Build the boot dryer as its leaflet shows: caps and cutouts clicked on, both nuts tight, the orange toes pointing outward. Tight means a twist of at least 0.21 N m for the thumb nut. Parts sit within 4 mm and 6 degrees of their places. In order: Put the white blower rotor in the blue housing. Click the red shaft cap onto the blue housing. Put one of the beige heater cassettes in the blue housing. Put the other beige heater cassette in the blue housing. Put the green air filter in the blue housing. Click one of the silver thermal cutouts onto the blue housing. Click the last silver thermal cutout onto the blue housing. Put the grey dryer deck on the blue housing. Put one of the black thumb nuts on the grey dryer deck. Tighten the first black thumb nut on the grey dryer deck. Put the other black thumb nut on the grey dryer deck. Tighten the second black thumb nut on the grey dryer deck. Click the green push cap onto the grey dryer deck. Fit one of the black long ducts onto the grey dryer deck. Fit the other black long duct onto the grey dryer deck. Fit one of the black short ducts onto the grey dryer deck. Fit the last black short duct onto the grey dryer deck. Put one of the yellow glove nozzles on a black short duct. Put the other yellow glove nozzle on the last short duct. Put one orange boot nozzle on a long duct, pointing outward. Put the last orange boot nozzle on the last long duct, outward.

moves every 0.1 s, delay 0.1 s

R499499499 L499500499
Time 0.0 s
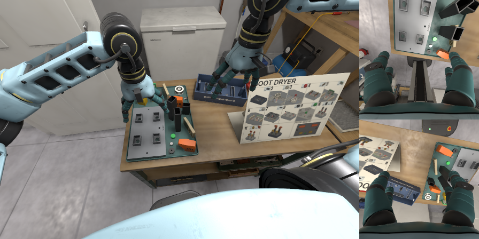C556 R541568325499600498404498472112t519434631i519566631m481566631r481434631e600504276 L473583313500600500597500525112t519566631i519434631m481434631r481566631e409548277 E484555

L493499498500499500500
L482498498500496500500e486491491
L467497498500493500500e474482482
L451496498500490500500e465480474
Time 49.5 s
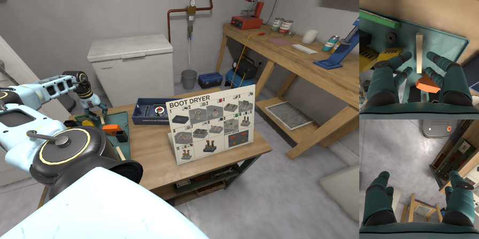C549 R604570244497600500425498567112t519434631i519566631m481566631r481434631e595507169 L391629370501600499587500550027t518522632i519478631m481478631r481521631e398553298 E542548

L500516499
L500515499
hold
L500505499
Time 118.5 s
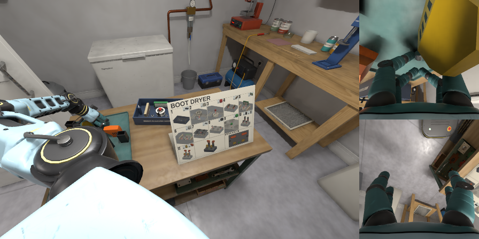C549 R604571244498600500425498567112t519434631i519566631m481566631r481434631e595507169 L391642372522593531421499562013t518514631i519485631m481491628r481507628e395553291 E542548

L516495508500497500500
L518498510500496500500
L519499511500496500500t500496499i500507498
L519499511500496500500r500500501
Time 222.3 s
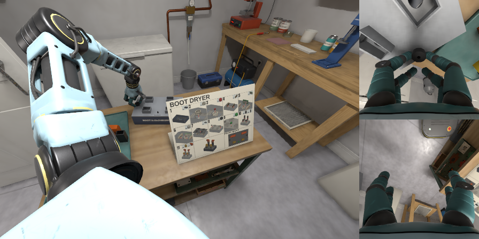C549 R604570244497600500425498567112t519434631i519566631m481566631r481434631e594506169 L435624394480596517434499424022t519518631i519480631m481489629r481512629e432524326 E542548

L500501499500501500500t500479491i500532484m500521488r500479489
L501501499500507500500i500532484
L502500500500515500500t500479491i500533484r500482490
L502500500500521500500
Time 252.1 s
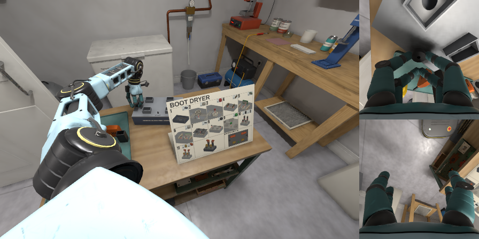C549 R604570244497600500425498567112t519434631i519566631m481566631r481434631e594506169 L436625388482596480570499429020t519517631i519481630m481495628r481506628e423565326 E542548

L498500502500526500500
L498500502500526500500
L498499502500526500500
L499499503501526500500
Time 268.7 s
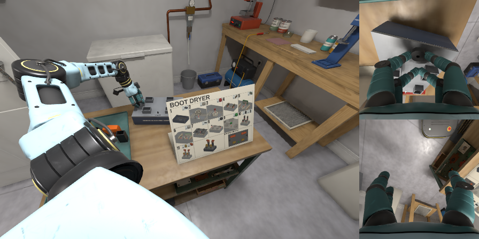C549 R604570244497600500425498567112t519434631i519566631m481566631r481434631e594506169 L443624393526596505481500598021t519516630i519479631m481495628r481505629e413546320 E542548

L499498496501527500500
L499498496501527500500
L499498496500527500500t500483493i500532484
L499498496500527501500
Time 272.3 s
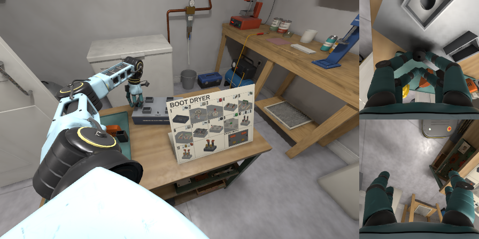C549 R604570244497600500425498567112t519434631i519566631m481566631r481434631e594506169 L435624389481596482565499424021t519518630i519481631m481495628r481505629e423565326 E542548

L498498503501526500500
L498498502501527500500
L498499503500527500500
L499499502500527500500
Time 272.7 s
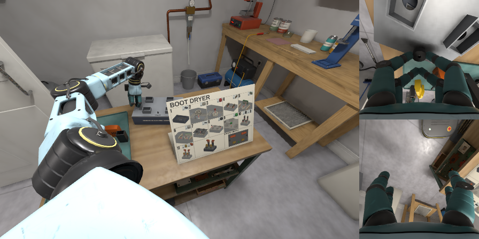C549 R604570244497600500425498567112t519434631i519566631m481566631r481434631e594506169 L435624390476596488541499409020t519519631i519482630m481495628r481505629e421564325 E542548

L499499502500526500500
L499499502501526500500
L499499502501526500500
L499499502501527500500
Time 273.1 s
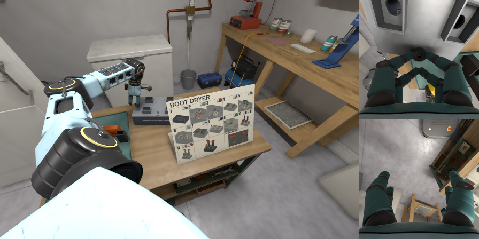C549 R604570244497600500425498567112t519434631i519566631m481566631r481434631e594506169 L434624391474596495513499401020t519519631i519482630m481495628r481505629e419561324 E542548

L499498502500527500500
L499498502500527500500
L499498502500527500500
L500498502500525500500
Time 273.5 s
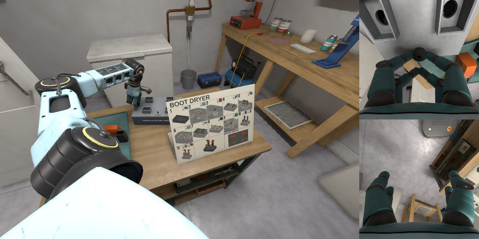C549 R604570244497600500425498567112t519434631i519566631m481566631r481434631e594506169 L434624392473596503484499401020t519519631i519482630m481495628r481505629e416558322 E542548

L500498501500518500500
hold
hold
hold
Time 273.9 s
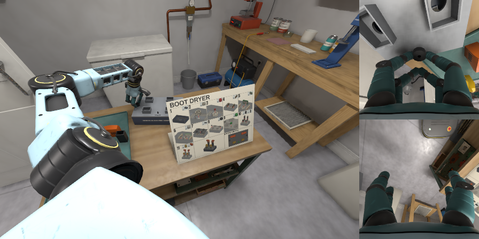C549 R604570244497600500425498567112t519434631i519566631m481566631r481434631e594506168 L434624393474596508465499406020t519519631i519482630m481495628r481505629e415555321 E542548

hold
Lt500485494i499523489m500519489r500481489
Lt500495498i500508497m500507497r500493497
Lt500501500i500499500m500499500r500501500
Lt500503500i500497500m500497500r500503500
Lt500505500i500495500m500495500r500505500
Lt500510500i500490500m500484501r500517501
Lt499508500i500492500m500483501r500518501
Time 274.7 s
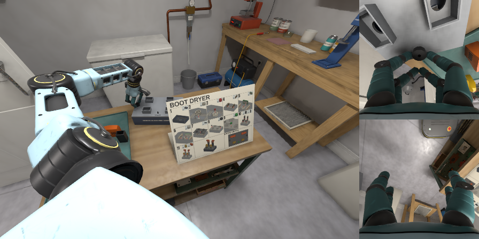C549 R604570244497600500425498567112t519434631i519566631m481566631r481434631e594506168 L434624393474596508465499406027t519522631i519479631m481491629r481508629e415555321 E542548

Lt499502500i500497500m500485501r500515501
Lm500492501r500509501
Lm500496501
hold
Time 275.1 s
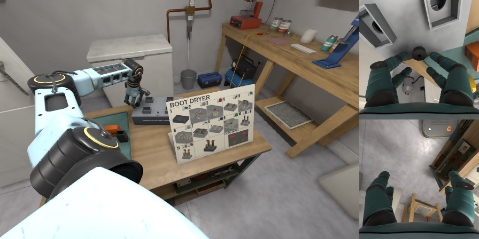C549 R604570244497600500425498567112t519434631i519566631m481566631r481434631e594506169 L434624393475596508465499406040t518528631i519472631m481476630r481524630e415555321 E542548

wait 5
L500498498501492500500
L499497497501484500500
L500496496501478500500
L500495496500475500500
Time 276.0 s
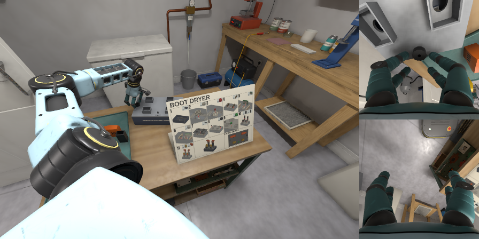C549 R604570244497600500425498567112t519434631i519566631m481566631r481434631e594506169 L434624393474596507471499404038t518527631i519473631m481473631r481527631e415556321 E542548

L501494496500474500500
L500493496500473500500
L500493495500473500500
L500493495500473500500
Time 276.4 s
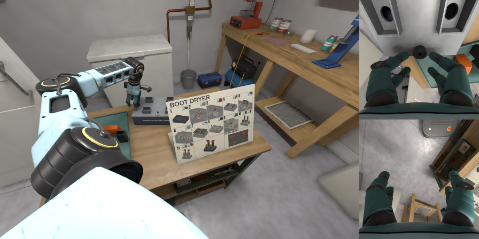C549 R604570244497600500425498567112t519434631i519566631m481566631r481434631e594506168 L434622392473596500498499400038t518527631i519473631m481473631r481527631e417559323 E542548

L501494495500474500500
L501495495500474500500
L501496495500474500500
L501498495500473500500
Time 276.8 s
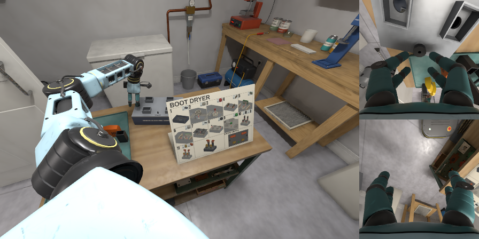C549 R604570244498600500425498567112t519434631i519566631m481566631r481434631e594506168 L434621390475596493523499403038t518527631i519473631m481473631r481527631e419561324 E542548

L502498496500473500500
L502499496500473501500
L502499496500474501500
L502499496500474501500
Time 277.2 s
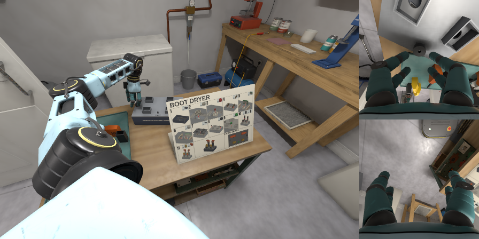C549 R604570244498600500425498567112t519434631i519566631m481566631r481434631e594506168 L435620389478596485553499415038t518527631i519473631m481473631r481527631e421563325 E542548

L503499496500474500500
L503499496501474500500
L503499497501473500500
L503499497500473500500
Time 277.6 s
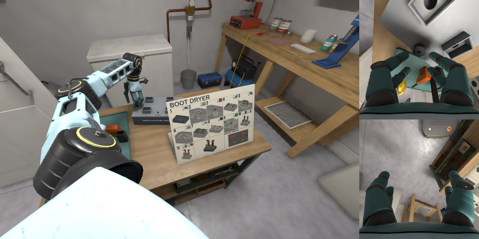C549 R604570244497600500425498567112t519434631i519566631m481566631r481434631e594506168 L436620388482596480572499431038t518527631i519473631m481473631r481527631e423564326 E542548

L504499498500473500500
L504499498500474500500
L503499498500474500500
L503499498500474500500
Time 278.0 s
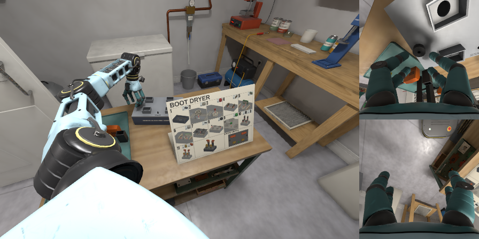C549 R604570244497600500425498567112t519434631i519566631m481566631r481434631e594506168 L437620387490596475591499458038t518527631i519473631m481473631r481527631e424565327 E542548

L503500498500474500500
L503500498500474500500
L503500499500473500500
L503500499500473500500
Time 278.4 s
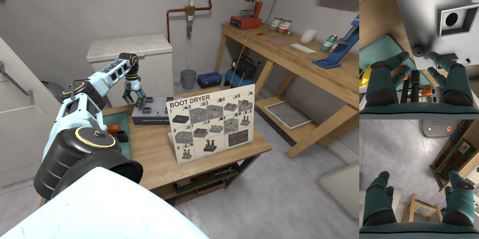C549 R604570244497600500425498567112t519434631i519566631m481566631r481434631e594506168 L438621387497596473599499485038t518527631i519473631m481473631r481527631e425566327 E542548

L503499499500473500500
L502499499500474500500
L503499499501474500500
L503499500501474500500
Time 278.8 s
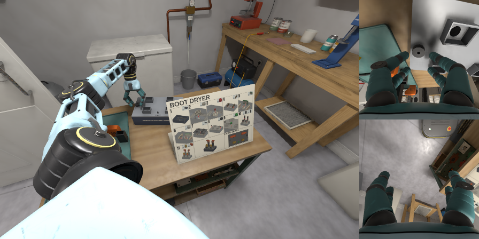C549 R604570244497600500425498567112t519434631i519566631m481566631r481434631e594506168 L439621387505596473599499515038t518527631i519473631m481473631r481527631e424566327 E542548

L503499500500473500500
L503498500500473500500
L502498500500473500500
L503498499500474500500
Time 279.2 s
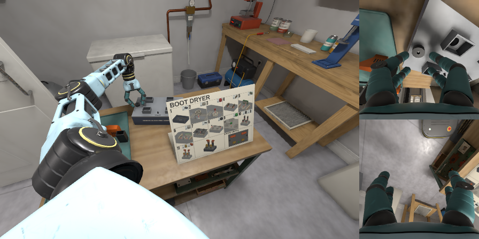C549 R604570244497600500425498567112t519434631i519566631m481566631r481434631e594506168 L441621388512596476591499542038t518527631i519473631m481473631r481527631e423565326 E542548

L502498500500474500500
L502499500500474500500
L502499501500473500500e492496494
L502499501500473500500
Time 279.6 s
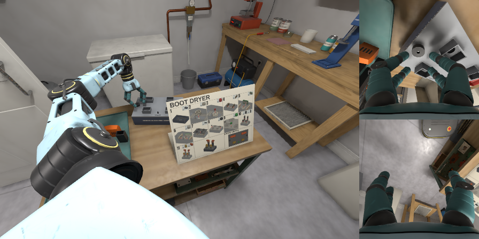C549 R604570244497600500425498567112t519434631i519566631m481566631r481434631e594506168 L442621389518596480575500566038t518527631i519473631m481473631r481527631e420563324 E542548

L502498501500473500500
L502498501500474500500
L501498501500474500500
L501499502500474500500
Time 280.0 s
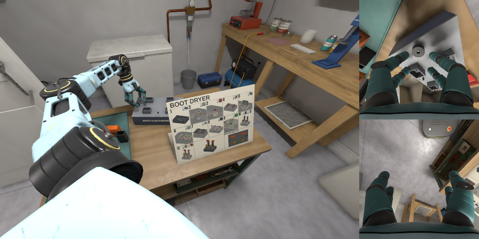C549 R604571244497600500425498567112t519434631i519566631m481566631r481434631e594506169 L442621390523596486553500585038t518527631i519473631m481473631r481527631e417561322 E542548

L501499502500473500500
L501498502501473500500
L501498502501473500500
L500498501501474500500
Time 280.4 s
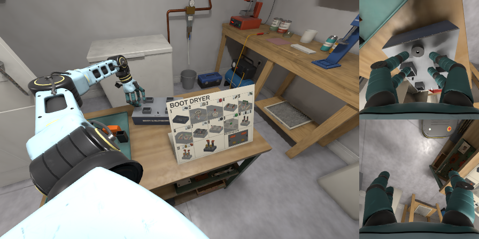C549 R604571244497600500425498567112t519434631i519566631m481566631r481434631e594506169 L443621391525597493526500597038t518527631i519473631m481473631r481527631e414555321 E542548

L500499501500474499500
L499499501500474499500
L499499501500473499500
L499499501500473500500
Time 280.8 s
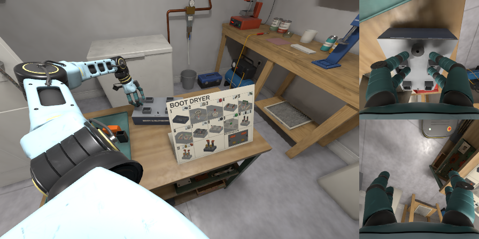C549 R604571244497600500425498567112t519434631i519566631m481566631r481434631e594506169 L443621392526597500502499600038t518527631i519473631m481473631r481527631e413547320 E542548

L499499501500473500500
L499499501500473500500
L498499501500474500500
L498499501500474500500
